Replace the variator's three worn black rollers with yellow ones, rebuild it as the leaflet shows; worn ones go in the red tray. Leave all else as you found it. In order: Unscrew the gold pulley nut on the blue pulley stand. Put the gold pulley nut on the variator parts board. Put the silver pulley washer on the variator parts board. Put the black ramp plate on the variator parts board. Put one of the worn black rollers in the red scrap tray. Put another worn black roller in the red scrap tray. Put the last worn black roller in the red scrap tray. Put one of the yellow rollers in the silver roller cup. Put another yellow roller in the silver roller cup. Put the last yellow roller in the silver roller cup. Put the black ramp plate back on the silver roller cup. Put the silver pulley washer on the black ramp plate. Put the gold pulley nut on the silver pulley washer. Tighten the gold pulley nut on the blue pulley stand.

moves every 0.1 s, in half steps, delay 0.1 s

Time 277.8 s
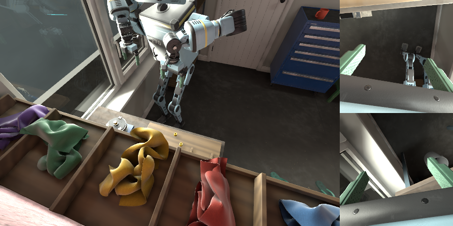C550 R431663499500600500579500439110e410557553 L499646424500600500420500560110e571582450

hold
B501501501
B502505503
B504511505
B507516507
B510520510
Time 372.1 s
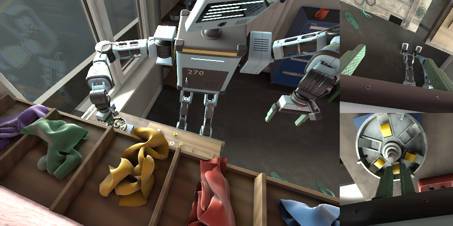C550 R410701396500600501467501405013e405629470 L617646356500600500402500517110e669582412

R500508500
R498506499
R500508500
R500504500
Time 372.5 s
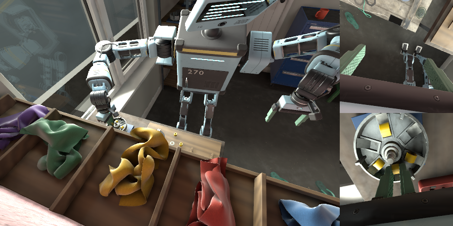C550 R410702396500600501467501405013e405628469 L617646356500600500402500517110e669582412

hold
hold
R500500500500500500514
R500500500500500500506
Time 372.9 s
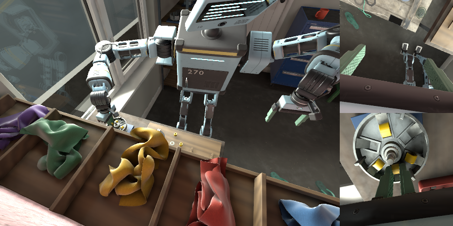C550 R410703396500600501467501405014e405628469 L617646356500600500402500517110e669582412

hold
hold
R500494500
R500482500
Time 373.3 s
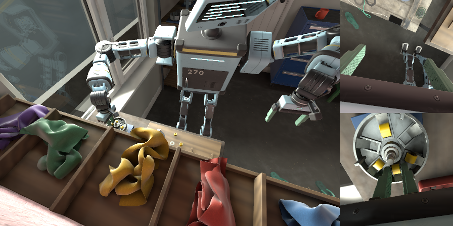C550 R410703396500600501467501405019e405628469 L617646356500600500402500517110e669582412

R500462500
R502442501
R514444501500500497500
R535464497496502492500
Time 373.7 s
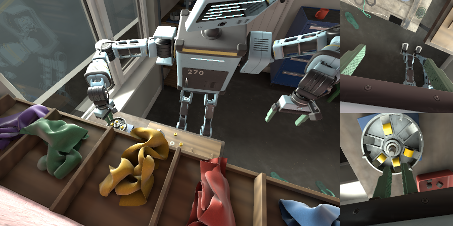C550 R410693396500600501467501405019e405627471 L617646356500600500402500517110e669582412

R561484494493502487500
R586496493490504480500
R600500492490504477500
R606500491488504476500
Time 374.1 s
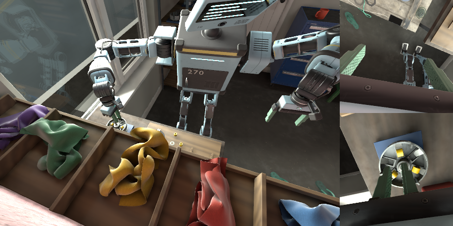C550 R425690395512599495465499406019e405627472 L617646356500600500402500517110e669582412

R607500492488504476500
R607502492490504474500e499498494
R606500491490504474500
R606498491490504474500
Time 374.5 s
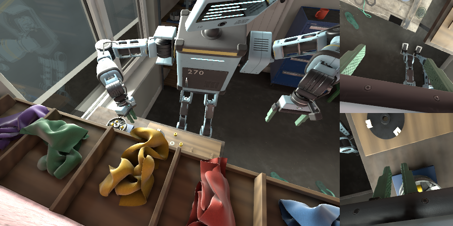C550 R449690393529595486462498408019e405627471 L617646356500600500402500517110e669582412

R606502491490504474500
R606502491490504474500
R606500491490504474500
R606500491490504474500e506510466
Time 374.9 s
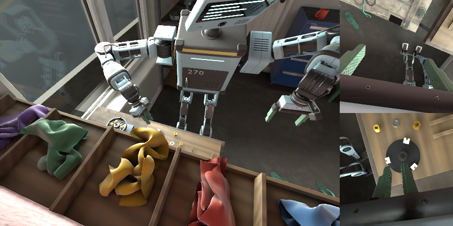C550 R472690391545586478458498409019e405629467 L617646356500600500402500517110e669582412

R606506491488504476500e508508458
R604518490488504476500
R587540492492502478500
R559566495494502485500
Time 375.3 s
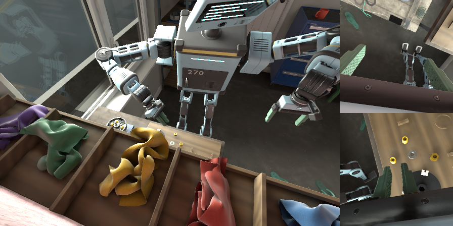C550 R494693388559575470456499410019e407632457 L617646356500600500402500517110e669583412

R532578497496502492500
R513570500
R503548500498500499500
R500522500
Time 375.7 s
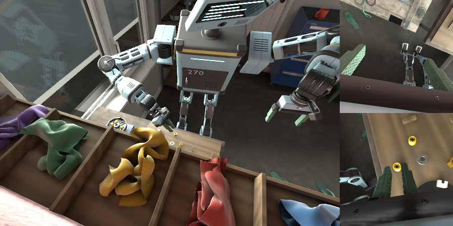C550 R501707388563571468455500411019e410640450 L617646356500600500402500517110e669582412

hold
R497500500
hold
hold
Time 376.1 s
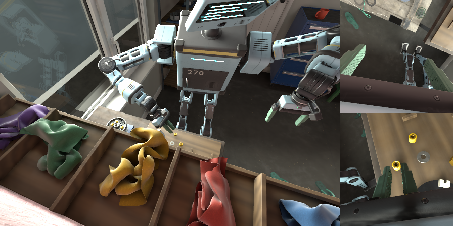C550 R500709388563571468455500411019e410641450 L617646356500600500402500517110e669582412

hold
R504508498500500500509
R509516495
R515524494
R515526494
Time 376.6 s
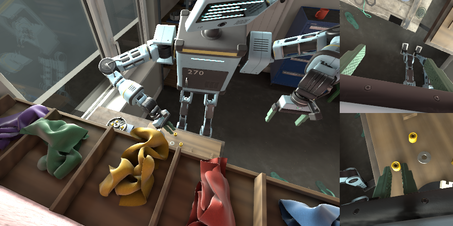C550 R502711387563571468455500411019e411642449 L617646356500600500402500517110e669582412

R514526495
R511518496e509508485
R504510498
R501502498
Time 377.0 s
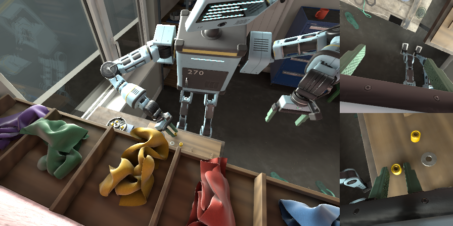C550 R504716386563571468455500411028e413645446 L617646356500600500402500517110e669582412

hold
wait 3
R500502500500500500486
hold
hold
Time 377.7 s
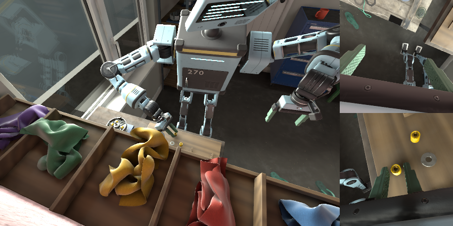C550 R505716387563571468455500411021e413645445 L617646356500600500402500517110e669582412

hold
R498490499
R498470499
R499460494494496505500
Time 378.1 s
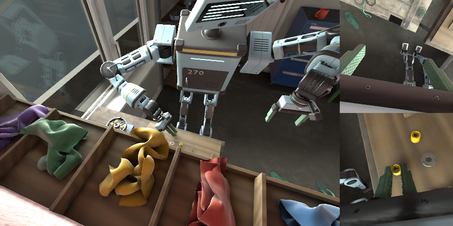C550 R504714387563571468455500411017e413645445 L617646356500600500402500517110e669582412

R497468485481486515500
R492482471465472531500
R489494456448456548500e512486469
R488498447439446559500e516484459
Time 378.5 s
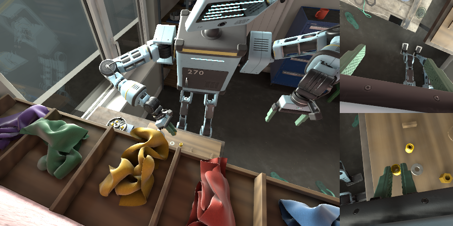C550 R503709382556574463471476407017e413642444 L617646356500600500402500517110e669582412

R486498443438440566500e520484455
R484500442442438571500e524484453
R484498442444438575500e525478451
R486498443449438579500e533474445
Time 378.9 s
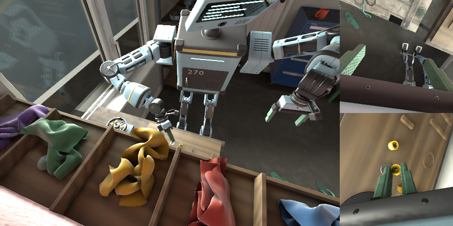C550 R500709370537578450535438430017e417639435 L617646356500600500402500517110e669582412

R486500443455440581500e537472443
R484498442461440583500e543464442
R486498443467442585500e551462441
R487502452473452578500e545478452
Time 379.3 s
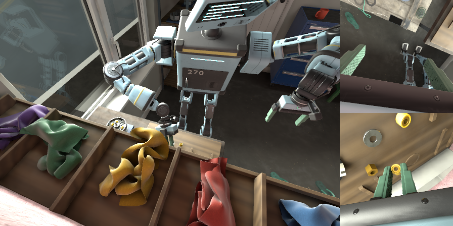C550 R496709357515575436591464479017e425632423 L617646356500600500402500517110e669582412

R490510464480464558500e532502469
R493520479490478535500e519514482
R497526490495492516500
R501528498499498504500
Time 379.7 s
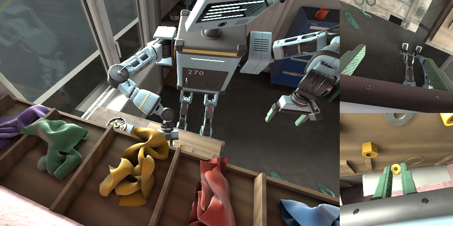C550 R494711350504571429600499505017e432631415 L617646356500600500402500517110e669582412

R502524501
R499516502
hold
R500502500
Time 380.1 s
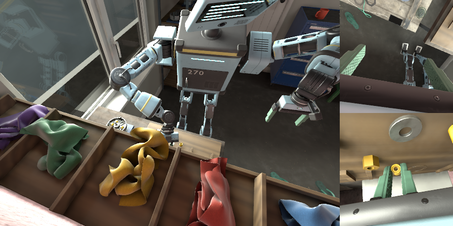C550 R494716350503571429600500505017e434634414 L617646356500600500402500517110e669582412

hold
hold
R500500500500500500511
hold
hold
